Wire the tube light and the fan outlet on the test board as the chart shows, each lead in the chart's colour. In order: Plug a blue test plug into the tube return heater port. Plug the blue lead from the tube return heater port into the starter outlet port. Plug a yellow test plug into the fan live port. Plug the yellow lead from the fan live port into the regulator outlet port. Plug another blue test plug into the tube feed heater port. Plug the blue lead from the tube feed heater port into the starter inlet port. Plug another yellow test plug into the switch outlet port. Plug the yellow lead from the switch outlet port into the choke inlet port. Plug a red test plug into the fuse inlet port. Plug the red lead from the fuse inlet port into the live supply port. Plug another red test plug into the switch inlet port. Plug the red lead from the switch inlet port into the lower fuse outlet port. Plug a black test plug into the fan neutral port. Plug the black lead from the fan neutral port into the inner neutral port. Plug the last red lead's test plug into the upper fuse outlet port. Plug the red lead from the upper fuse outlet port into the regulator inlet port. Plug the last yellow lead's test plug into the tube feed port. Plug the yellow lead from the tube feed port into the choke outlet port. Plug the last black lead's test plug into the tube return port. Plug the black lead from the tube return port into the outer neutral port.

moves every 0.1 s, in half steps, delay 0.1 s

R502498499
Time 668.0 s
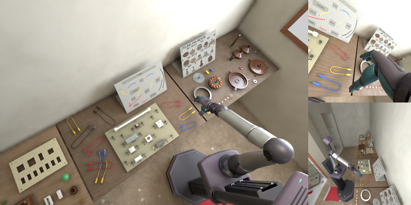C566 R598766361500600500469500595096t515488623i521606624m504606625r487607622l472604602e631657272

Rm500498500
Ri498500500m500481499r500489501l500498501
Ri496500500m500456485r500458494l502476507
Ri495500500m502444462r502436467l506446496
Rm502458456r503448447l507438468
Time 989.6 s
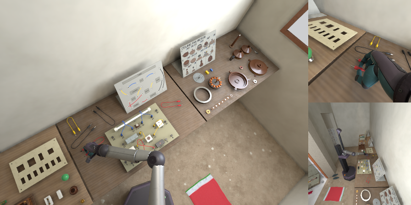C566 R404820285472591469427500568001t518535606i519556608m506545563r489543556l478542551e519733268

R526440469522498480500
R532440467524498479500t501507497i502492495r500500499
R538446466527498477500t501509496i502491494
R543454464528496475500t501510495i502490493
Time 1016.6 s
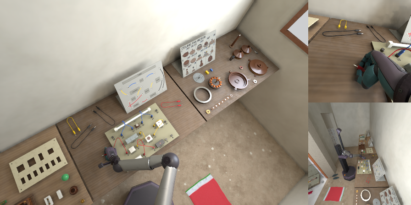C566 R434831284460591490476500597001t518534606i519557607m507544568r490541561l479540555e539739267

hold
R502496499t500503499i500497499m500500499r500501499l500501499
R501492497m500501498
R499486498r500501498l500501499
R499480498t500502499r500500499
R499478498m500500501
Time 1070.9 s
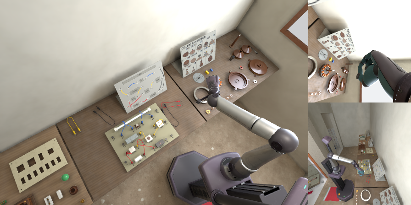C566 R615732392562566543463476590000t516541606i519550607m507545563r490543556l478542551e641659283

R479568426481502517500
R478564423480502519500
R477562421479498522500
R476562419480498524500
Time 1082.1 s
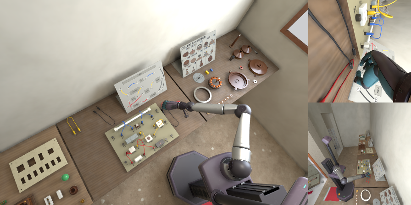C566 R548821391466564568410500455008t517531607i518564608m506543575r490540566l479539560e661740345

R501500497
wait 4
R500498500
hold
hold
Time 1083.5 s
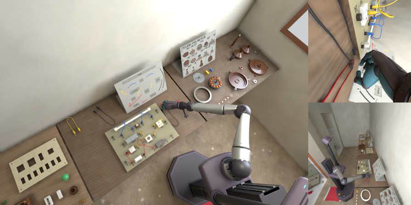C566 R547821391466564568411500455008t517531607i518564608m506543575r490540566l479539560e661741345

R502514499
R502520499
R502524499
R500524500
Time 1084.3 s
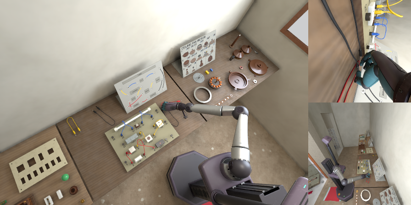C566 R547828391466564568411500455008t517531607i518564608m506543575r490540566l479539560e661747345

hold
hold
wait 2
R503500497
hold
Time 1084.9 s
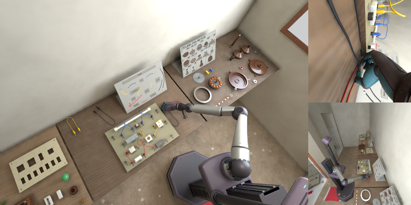C566 R547829391466564568411500455008t517531607i518564608m506543575r490540566l479539560e661748345

R502502495
hold
R501502497
R501502497
hold
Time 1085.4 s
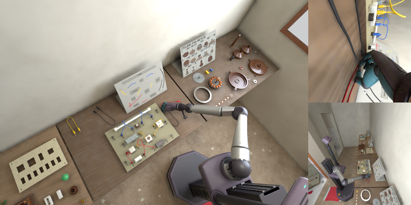C566 R547829390466564568411500455008t517531607i518564608m506543575r490540566l479539560e661748345

hold
Rt501505500i501495500
hold
Ri501495500
Ri500494500
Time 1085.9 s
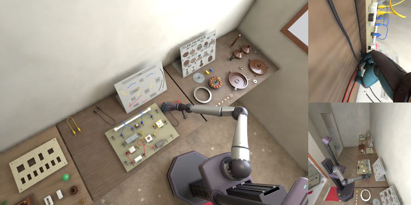C566 R547829390466564568411499455002t518535607i518561609m506543575r490540566l479539560e661748345

Ri501494499
Rt500497500i500496499
R503500501t500500499i501496498m500500499l500500499
Rt500503498i501495497m500500497r500500497l500500497
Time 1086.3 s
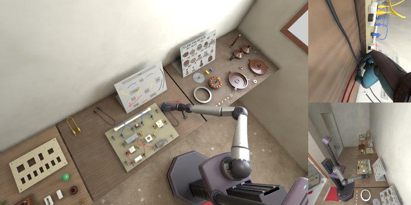C566 R547829390465564568411499455002t517534606i518559608m506543574r490540566l479539560e661748345

Rl501500497
Rm500500497r500500497
Rm500500497r500500497l501501497
Rm500500497r500500497
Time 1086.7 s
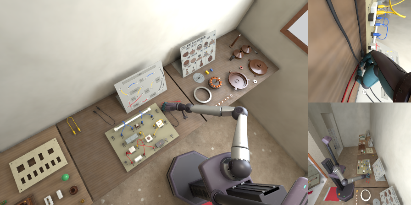C566 R547829390466564568411500455001t517535606i518558608m506543570r490540562l479539556e661748345

R502500499i501495498m500500497r500500497
Rm500500497r500501497l500501498
hold
Rm500500497
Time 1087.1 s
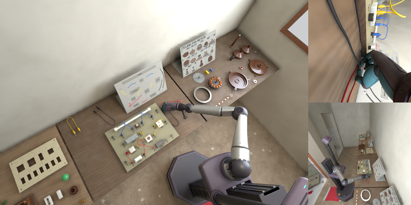C566 R547829390466564568411500455001t517535606i518558608m506543567r490541559l479540553e661748345

hold
Rm500501498r499501499l500501499
hold
R502498499
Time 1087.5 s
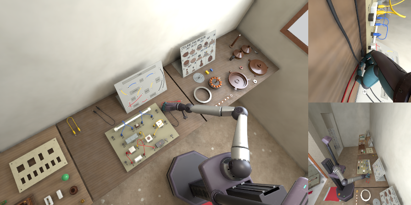C566 R547829390466564568411500455001t517535606i518558608m506544564r490541558l479541552e661748345

R502494499
R503490501
R502484499t500502499i500497498m500500501r500501500
R501480497i500497499m500500502r500500501l500499501
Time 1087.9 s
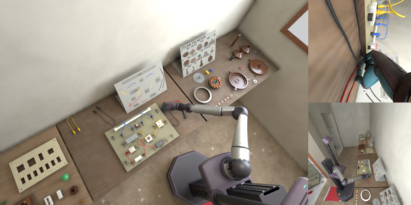C566 R547828391466564568411500455001t517535606i518557608m506544564r490542558l479542552e661747345

R501476497m500500503r500500502l500499502
R501478497
hold
hold
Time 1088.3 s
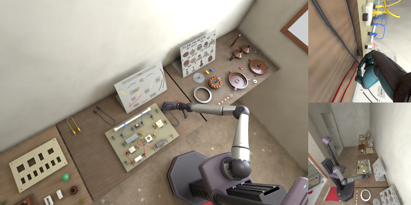C566 R547825390466564568411500455001t517535606i518557608m506544567r490542560l478541554e661744345

hold
R500492500
R500486500
R500480500
R502480499
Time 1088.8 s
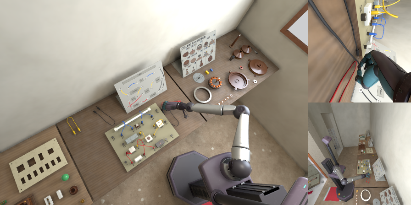C566 R547824391466564568411500455001t517535606i518557608m506544567r490542560l478541554e661742345

R502482499
R502486499
hold
hold
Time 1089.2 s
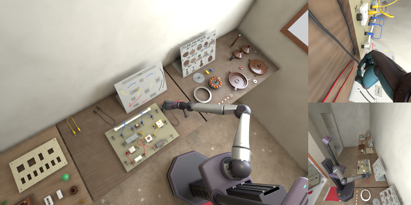C566 R547821391466564568411500455001t517535606i518557608m506544567r490542560l478541554e661740345

hold
hold
hold
hold
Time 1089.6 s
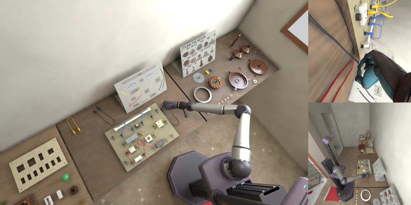C566 R547821391466564568411500455001t517535606i518557608m506544567r490542560l478541554e661740345

hold
hold
hold
hold
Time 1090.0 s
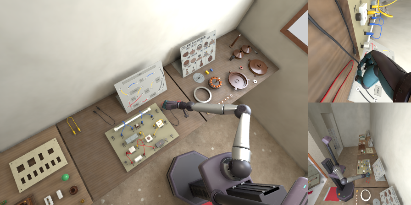C566 R547821391466564568411500455001t517535606i518557608m506544567r490542560l478541554e661740345

hold
hold
R500478496500506500500
R499456492501512502500
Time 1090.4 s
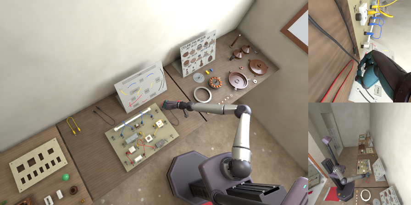C566 R547821391466564568410500455001t517535606i518557608m506544567r490542560l478541554e661739345

R499424487499522503500
R503400486500530504500i501496498
R504386485500536504500
R506382484500538504500t501503499m500500499r500500499e427332446
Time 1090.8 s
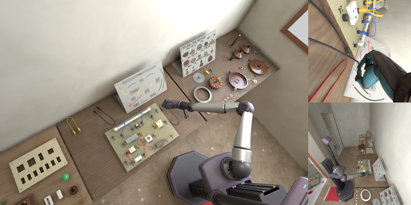C566 R547809389473564572406498467001t517534606i518557608m506544567r490542560l478541554e652715342

R505382487498540505500t501504498i501495497m500500498r500501498l500500499
R504382489498540505500t501505498m500500497l500501498
R504384489501540506500i501494497r500501498
R504384489501540506500t500506498m500501498r500501498l500501498
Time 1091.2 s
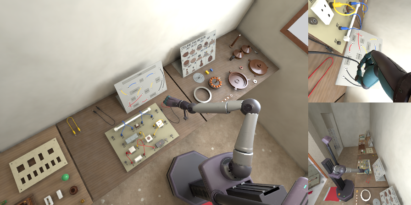C566 R549789387488564576401495489001t518534606i519557608m506544565r490542558l478541553e641691330

R505384491501542506500e432392392
R503382492501542506500t500507497i501493496
R503382492501542508500r500500499
R503380492503542507500
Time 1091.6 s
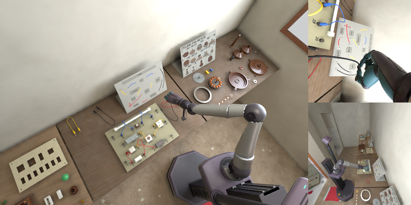C566 R550771386503564577401491512001t517535606i518557608m506545563r490543556l478542551e630674312

R505380491503542507500e454438387
R507380491503544507500
R507382491504544509500
R508384492504544509500
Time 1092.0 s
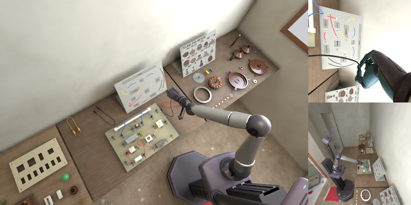C566 R551751385519563575407486535001t517535606i518557608m506545563r490543556l478542551e623665295

R508390494504544509500
R513396494503544507500t501506498i501494497m500500499
R526406495502542506500t501504499i501496498
R542418497502542506500t501503499m500500501r500500501
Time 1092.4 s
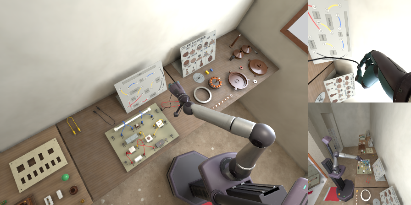C566 R553733385534563570420480556001t517535606i518557608m506545563r490543556l478542551e623662287

R567432504502538506500m500499502l501499501
R587444511502532506500m500499503r500499502l501499502
R603458517502526504500i500497498r500499502
R611470520502524504500m500500502
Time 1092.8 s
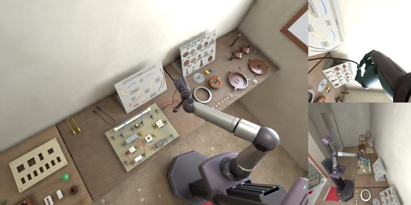C566 R564722385546563563434477571001t518535606i519557608m506544565r490542558l478541552e626660283

R613478519501522502500r500500501l500500501
R614484518501522502500
R616492516501520502500
R619502514501520502500
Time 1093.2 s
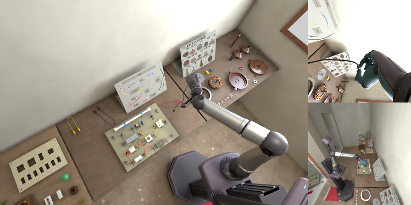C566 R582718388552563557443476579001t518535606i518557608m506544566r490542559l478541553e631658278

R618512512500518500500
R617520513500518500500
R614526512498516501500
R612530508498516501500
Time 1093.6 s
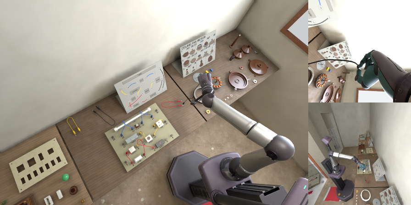C566 R601721391558564551452476584001t518535606i518557608m506544566r490542559l478541553e634657275

R603542497499518503500
R589554484499518503500
R548568464494518507500
R509576450488516512500
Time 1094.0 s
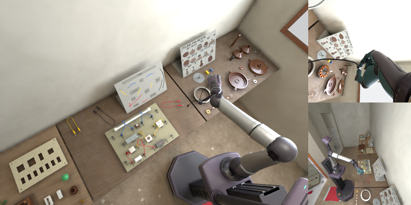C566 R618728390562565545461476589001t518535606i518557608m506544566r490542559l478541553e636657274

R475578437482512519500
R460576432479510522500
R455572430477506527500
R453570431476504530500t500504498i501496498
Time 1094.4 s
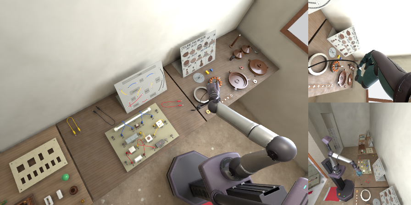C566 R614741380557575534469481593001t518535606i518557608m506544566r490542559l478541553e635657274

R455566435476502534500t500503498
R455566436476502536500t500504498
R457562440477502538500t500503498
R460558443477502538500t500504498
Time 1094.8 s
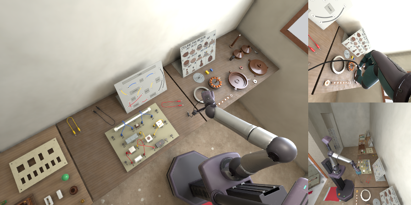C566 R605753369542588522474488596001t518535606i519557608m506544566r490542559l478541553e635657273

R462552447480502539500t500505498i501495498m500500499r500500499l501500499
R462548451480502539500i501495497m500500498r500501498l500501498
R461544454481502541500i500495498
R462540457481502541500t500503498i500497498
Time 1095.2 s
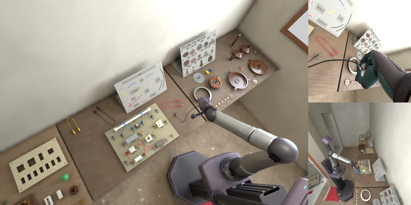C566 R598763360522597511477494597001t517535606i519557608m506544565r490543558l478541552e636657273

R465532463483500538500t500504498i500496498l501499501
R472526471486500532500
R478518479489500524500t500503499i500497499m500500501r500499501
R487514484493500518500m500500502l500500501
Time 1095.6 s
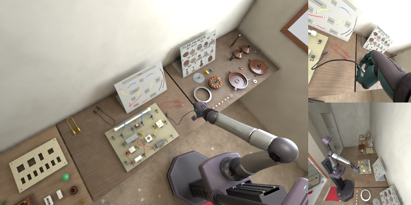C566 R591768354502600502478499597001t517535606i518557608m506544564r490543557l479541552e636657273

R493508490i501497498r500499502
hold
R501500497499500503500
hold
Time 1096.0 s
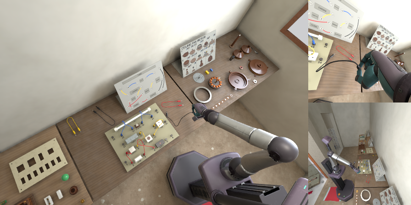C566 R589770352495600499478500597001t517535606i519557608m506544566r490542559l478541553e636657274

hold
hold
hold
hold
